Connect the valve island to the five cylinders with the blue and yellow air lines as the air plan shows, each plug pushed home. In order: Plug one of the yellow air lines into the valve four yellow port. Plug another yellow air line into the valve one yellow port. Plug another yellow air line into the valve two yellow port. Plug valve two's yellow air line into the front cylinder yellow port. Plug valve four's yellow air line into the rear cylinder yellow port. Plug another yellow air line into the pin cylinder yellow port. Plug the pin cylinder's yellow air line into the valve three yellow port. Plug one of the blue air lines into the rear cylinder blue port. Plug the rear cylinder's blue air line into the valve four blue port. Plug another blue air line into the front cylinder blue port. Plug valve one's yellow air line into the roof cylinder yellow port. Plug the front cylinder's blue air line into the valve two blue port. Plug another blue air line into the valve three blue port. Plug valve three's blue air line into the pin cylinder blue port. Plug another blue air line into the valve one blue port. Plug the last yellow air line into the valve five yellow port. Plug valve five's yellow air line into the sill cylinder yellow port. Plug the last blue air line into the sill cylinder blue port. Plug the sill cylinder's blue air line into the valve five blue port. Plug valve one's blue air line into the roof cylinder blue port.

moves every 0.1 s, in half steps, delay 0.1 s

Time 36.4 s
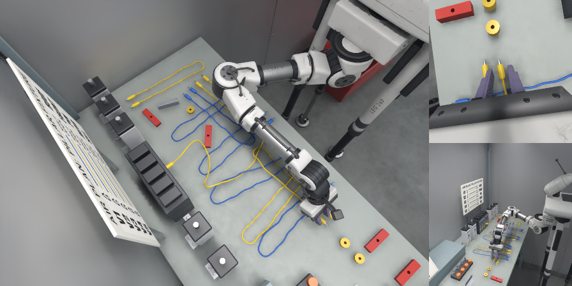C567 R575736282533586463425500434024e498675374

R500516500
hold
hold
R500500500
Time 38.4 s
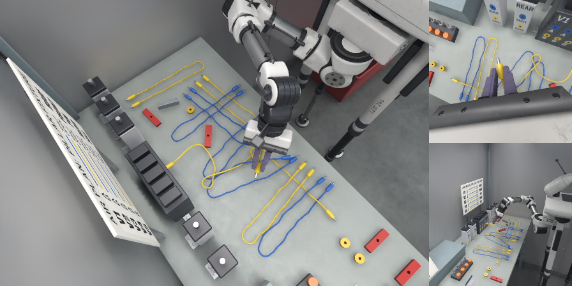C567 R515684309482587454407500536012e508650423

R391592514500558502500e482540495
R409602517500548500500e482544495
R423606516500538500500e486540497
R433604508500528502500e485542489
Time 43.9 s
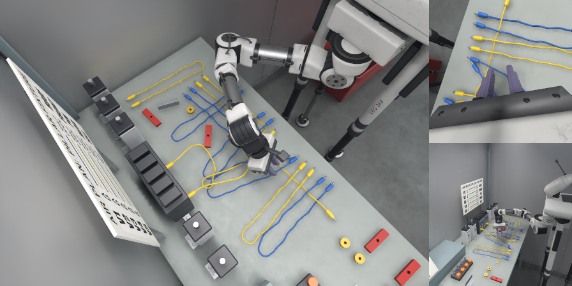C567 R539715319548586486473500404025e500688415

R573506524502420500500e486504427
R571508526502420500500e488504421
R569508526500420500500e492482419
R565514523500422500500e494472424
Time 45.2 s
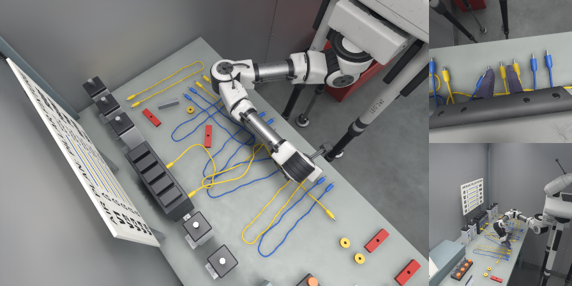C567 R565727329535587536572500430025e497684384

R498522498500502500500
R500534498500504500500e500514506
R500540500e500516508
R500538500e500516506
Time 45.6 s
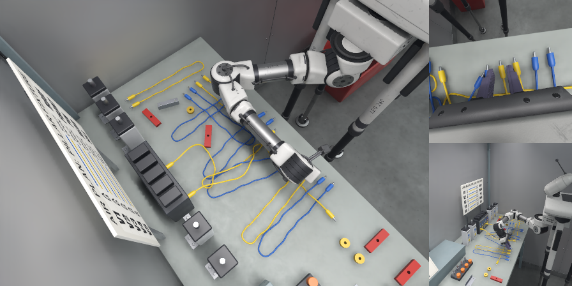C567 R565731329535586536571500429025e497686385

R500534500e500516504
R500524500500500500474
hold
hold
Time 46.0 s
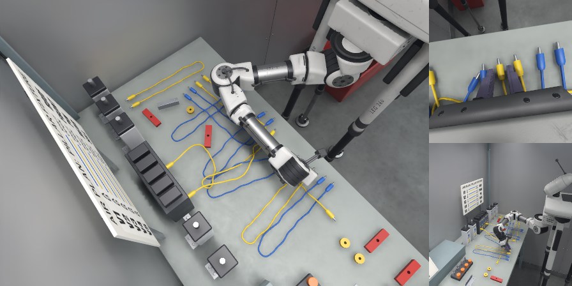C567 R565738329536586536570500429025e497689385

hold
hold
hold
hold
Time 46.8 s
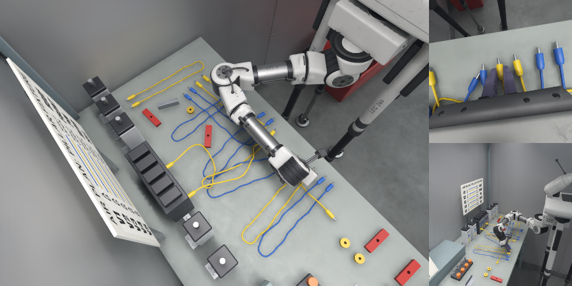C567 R565736329536586535569500428012e497689385

R491410489500552500500e495450552
R473398479500576500500
R448396469500586500500e506444582
R424394458500590498500e512438581
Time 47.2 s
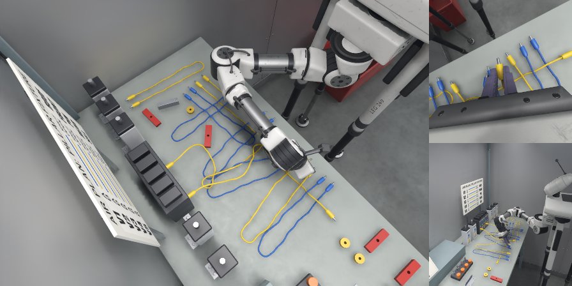C567 R561717325546587518535500406012e497680394

R414394453500590498500e516434573
R408396455500590498500e521436565
R404400459500592500500e527428562
R402412467500594500500e533428562
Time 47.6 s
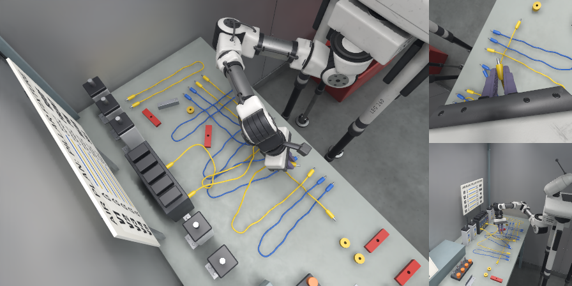C567 R543695316548586486471500404012e499666410

R401428475500594500500e537432562
R403452487498594500500e543440564
R402474501500596502500e537466562
R403500515500596502500e537478562
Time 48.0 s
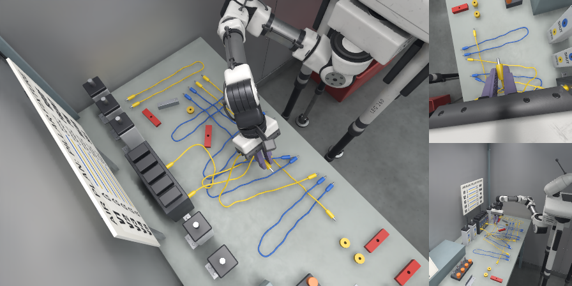C567 R522682311529586459417500444012e507652422

R404524527500596500500e533492560
R408542535500594500500e525508551
R410554537500594500500e520508539
R412570535500592500500e509512523
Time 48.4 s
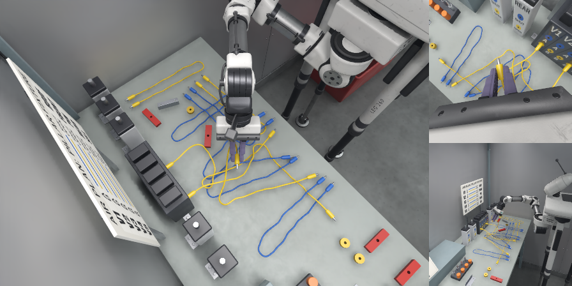C567 R503688317496587450400500509012e513651434

R414588529500588500500e502502504
R421600518500578502500e489502483
R432602506502564502500e470528466
R442594493502548500500e460546458
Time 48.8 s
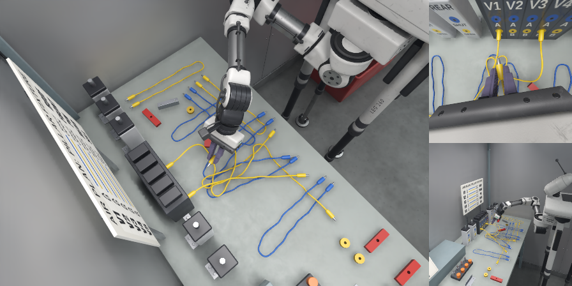C567 R485706322468586461423500563012e514652436

R445584481500532500500e462544454
R451568475500518500500e470532456
R461554474
R473536481
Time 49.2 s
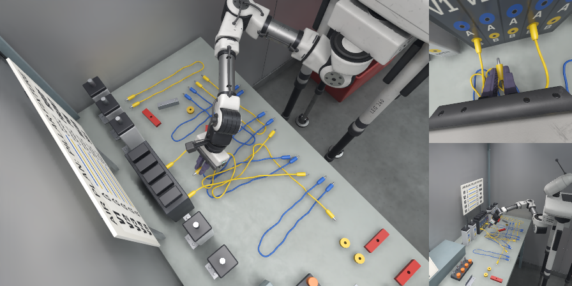C567 R474722318461587468437501578012e507660427

R487516489
hold
hold
hold
R487500489500502502500
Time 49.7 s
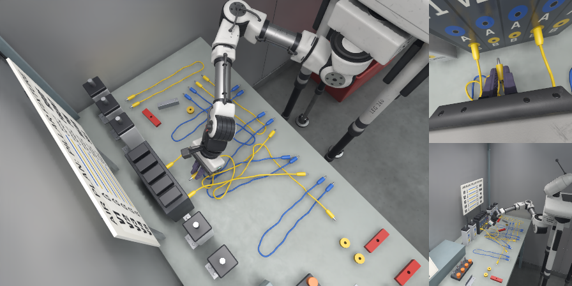C567 R471725316461587468437500578012e504664424

R473500477
R467500472
R469500474498500502500e491500476
R475500479e493500480
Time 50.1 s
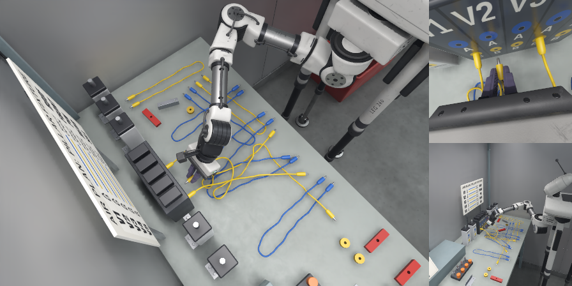C567 R467725312460586469438500578012e503665420

R477500481
R479500483
R479500483
R483500485
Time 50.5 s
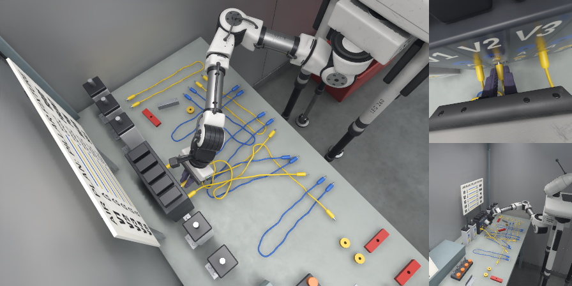C567 R463725309460586468438500578012e501665416

R488500491
R496500496
R502500500
hold
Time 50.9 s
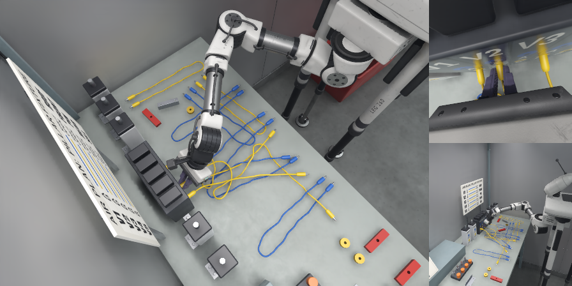C567 R462725308460586469438500578012e501665415

R502500500
hold
R502500500
R502500500500500500515
R502500500500500500513
hold
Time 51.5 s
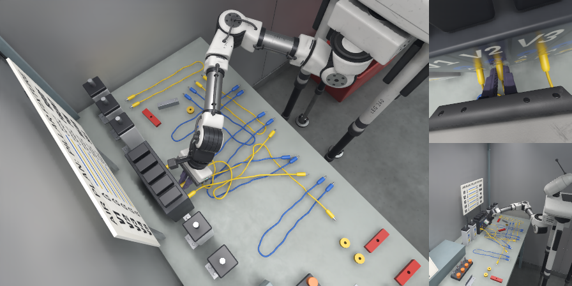C567 R462725308459585468438500579012e501666416

hold
hold
hold
R502496502
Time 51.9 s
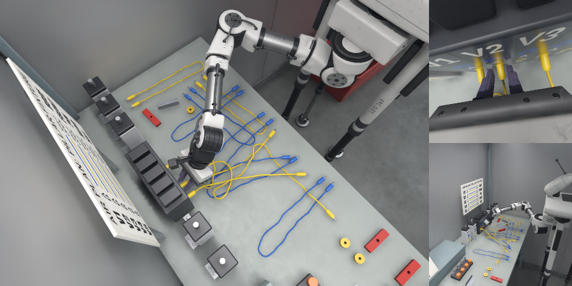C567 R462725308459586468438500578025e501666416

R512478509
R523456517500498500500e513470521
R543440524500488500500e520464535
R563436523500474500500e526468547
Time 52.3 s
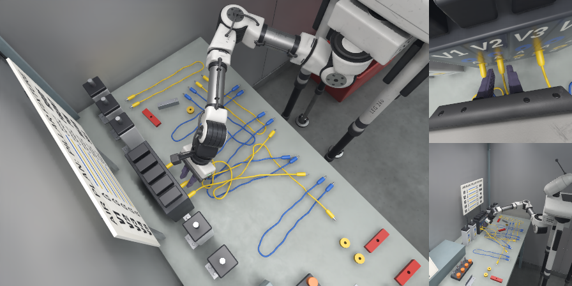C567 R465719310460585467437500578025e502663418

R587456517500452498500e525490555
R604480508502430498500
R612498502502418500500
R612506500500416500500
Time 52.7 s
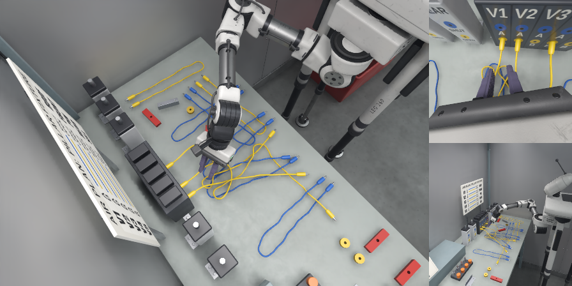C567 R484711313475586455412500548025e507660429

R614510500500414498500e503548526
R614510502500414498500
R614508504500414498500
R614508506500414500500
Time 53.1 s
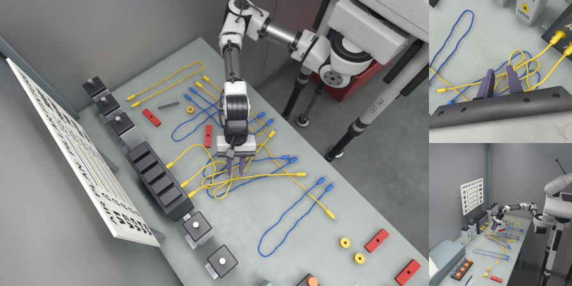C567 R508713314505586449400500490025e508670434

R614508508502414500500e482540471
R614508510502414500500
R614510510500414498500e475530447
R612512512500414498500e473524436
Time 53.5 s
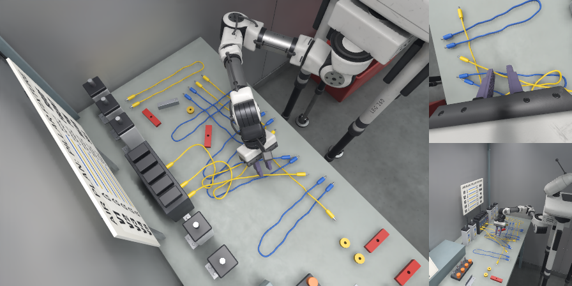C567 R531714316532586462424499435025e504679429

R607510514502416500500
R603510514502418500500
R597524513500422500500e479522411
R585540513500430500500e484524417
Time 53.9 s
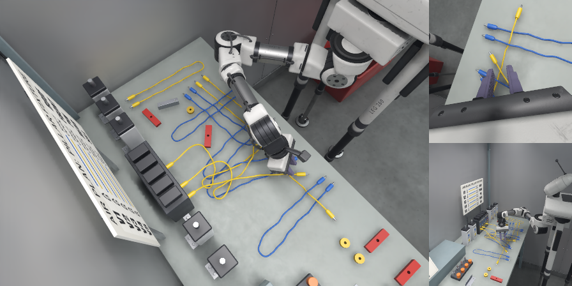C567 R553717319548587487475500403025e499684414

R556550509500454500500e493526442
R526550505500478498500e499526476
R506530502500494500500e500514496
R500510500500498500500
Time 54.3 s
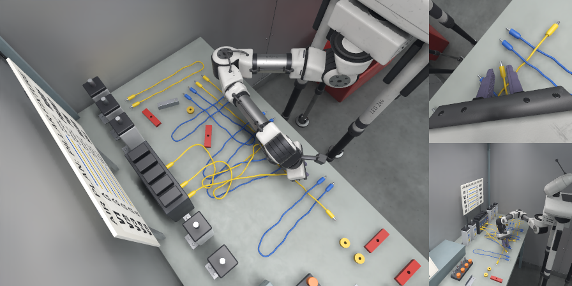C567 R563727321550586502504500400025e497689402

hold
hold
R500514500500504500503
R500530502500506500500
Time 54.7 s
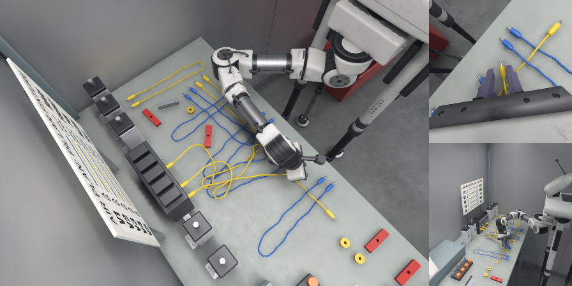C567 R563727321550587502504500400025e497690402

R498540502500506500500
R498542502
R498536500500502500503
R500528500500500500472e502506504
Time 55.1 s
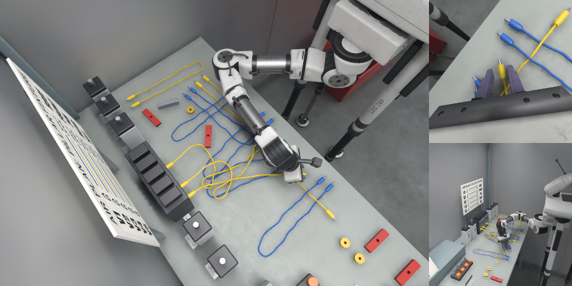C567 R563735322550586501501500400029e498694404

R500516500e500498504
Re500498500
hold
hold
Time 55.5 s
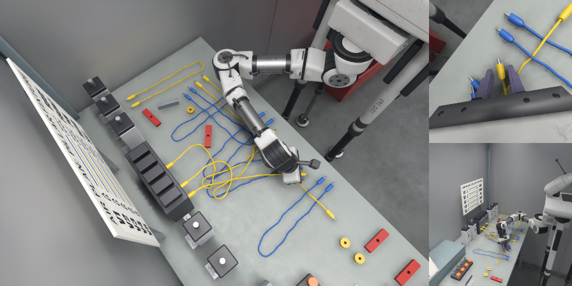C567 R563738321550586501501500400025e498695404

hold
hold
hold
R500496500
R500474500500504500500
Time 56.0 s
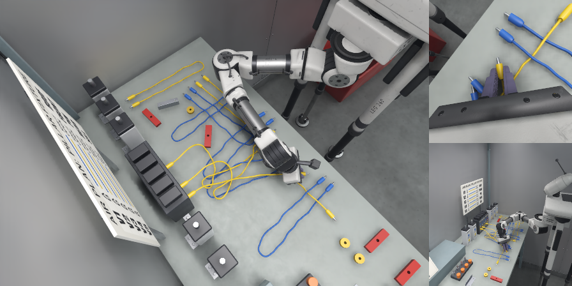C567 R563738321550586501501500400012e498695404

R498448498500510500500
R491418489500532502500
R479398481500556500500e502440534
R458390470500574500500
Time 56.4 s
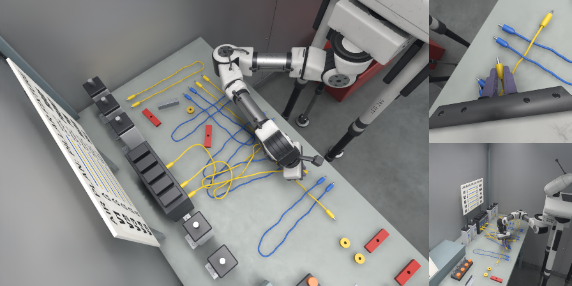C567 R562725320549587493485500401012e498691405

R434392458500584498500
R421396450500590498500e514412543
R415402445498590500500e518400533
R421416442498590500500e521398515
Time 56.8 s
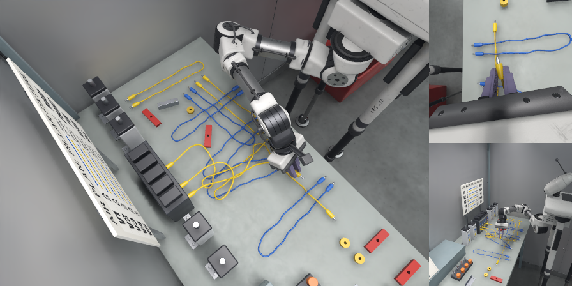C567 R548703311536587466431501428012e500674414

R427436436498590500500e522398497
R438464429500592500500e520404471
R450490423500592500500e501446436
R462520416500592502500e487480405
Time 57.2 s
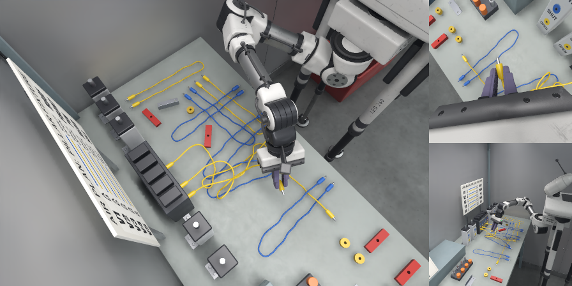C567 R534692297508587451401501484012e504653414

R469544412500590502500e484498379
R470560416498588502500e487516367
R470570426498586502500
R465584440500576502500
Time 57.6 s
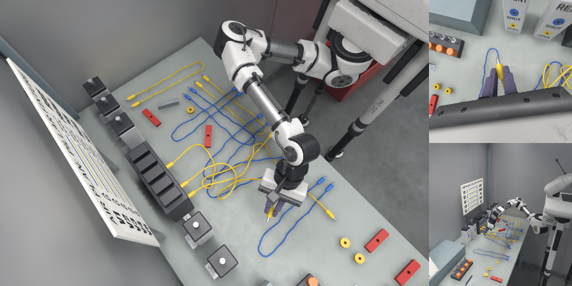C567 R527701280477587456411501546012e501652391

R459590452500562502500
R454586458500540500500
R452574461500522500500e500536454
R458558468e499528472
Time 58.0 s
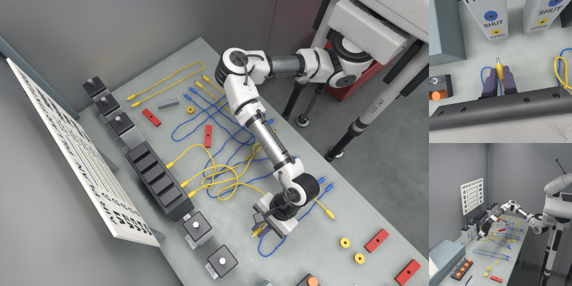C567 R518718269462587467436501576012e502656371

R469544476
R485526487502500500500
R494510496
hold
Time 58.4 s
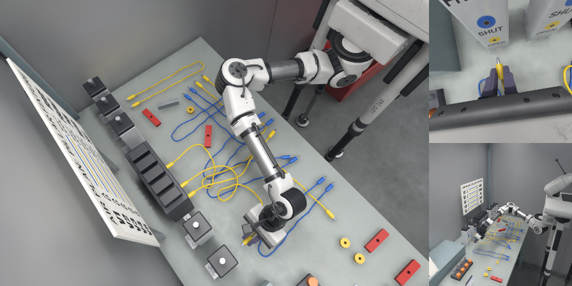C567 R513725265461587469437500578012e502661367

hold
hold
R485502489500502500500
R469502478
R465502472
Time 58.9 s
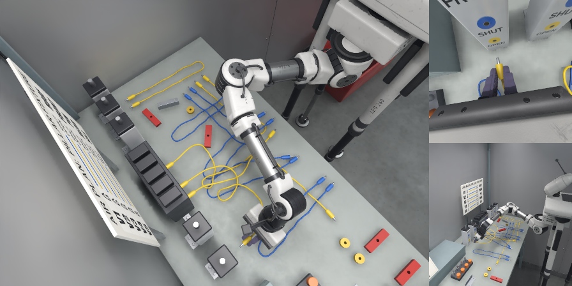C567 R512725264461587469438500578012e502662366

R469500474498500502500
R473500479e503502490
R475500483e505496488
R477500483e502502492
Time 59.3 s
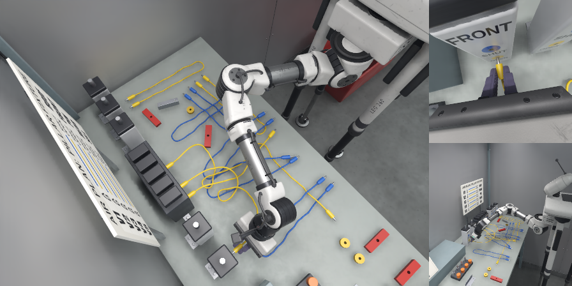C567 R505725259460586469438500579013e503663363

R477498483e503506490
R479500485
R486500491
R492500496
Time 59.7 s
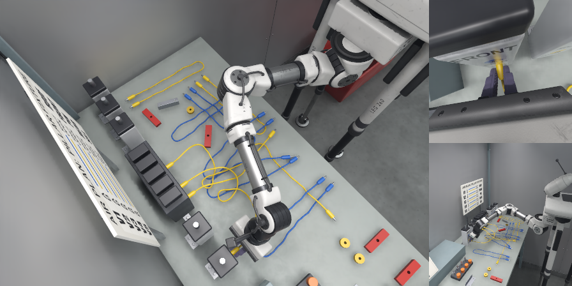C567 R503725257462587470438500578012e503664362

R496500500
R498500500
hold
hold
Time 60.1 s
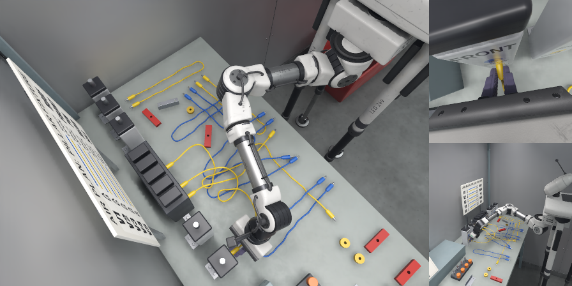C567 R503725257461587469438500578012e503664362

R496500500500502502514
R496500500500502502513
hold
hold
R498500500
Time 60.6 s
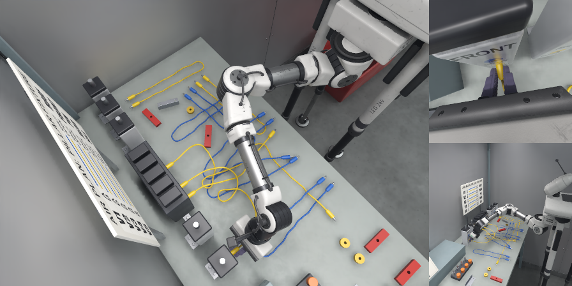C567 R503725257460586469438500579014e503664362

hold
R508488504
R515466511
R525446525500494500500e499466528
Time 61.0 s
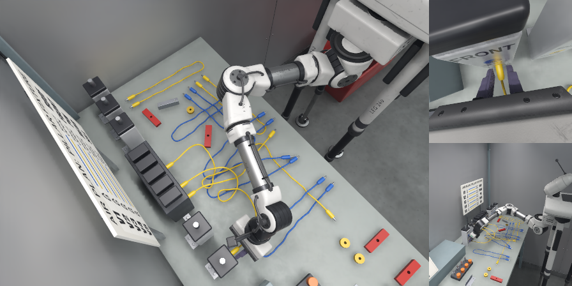C567 R503725257460586469439500579025e503663362

R536434540500482498500e495458550
R539442554500462498500e488472577
R541466566500438500500e480498607
R536490574500424500500e480518621
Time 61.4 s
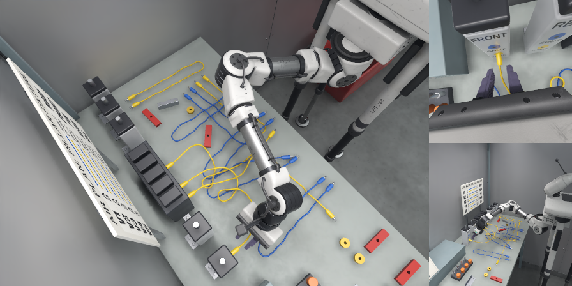C567 R510712265465586464428500570025e502657372

R534502576502418500500e484534621
R534508576502416500500e490548612
R534510576500416498500e496556604
R534508578500416498500
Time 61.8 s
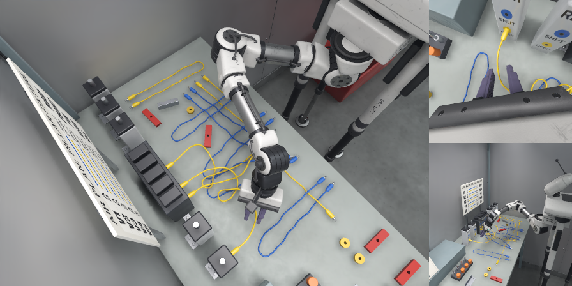C567 R517712280489586451402499521025e499662396

R534506580500416498500
R532506580500416500500
R532506580500416500500
R532508584502416498500e506550534
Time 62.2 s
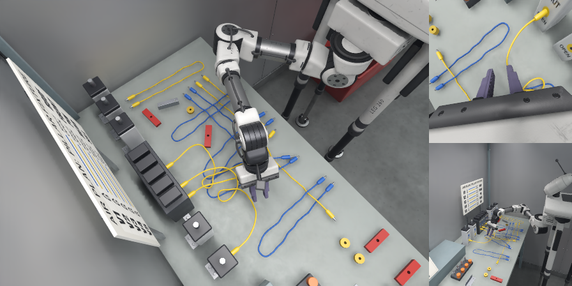C567 R524713297518586453407499462025e499676413

R531508586502416498500e507542522
R529506588500414498500e507536518
R527506590500414500500e505530512
R527508590502416500500e502524502
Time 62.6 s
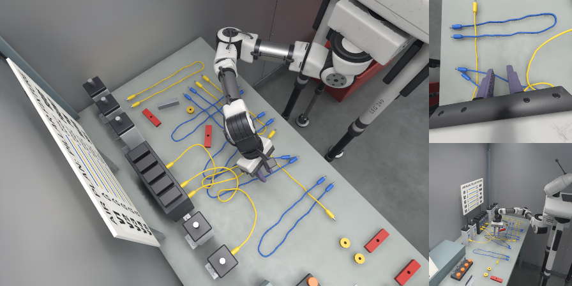C567 R530714315542586472445499417025e501685419

R527508590502416500500e500522498
R523504587502416498500e500490502
R521504589502414500500
R521506589502414500500
